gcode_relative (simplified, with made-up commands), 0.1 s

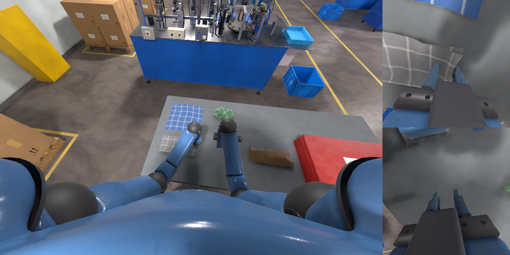R 436 -172 892, 8 -1 -100, 99 -13 8, 36. L 455 -13 814, 0 2 -100, -14 -99 -2, 36. Base. Head 0 58. Camera 98 0 1617, 53 0 -85, 0 -100 0

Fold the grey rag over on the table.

T2 G91 G1 X0.0 Y0.0 Z0.0 A0.0 B0.0 C0.0 S29.0
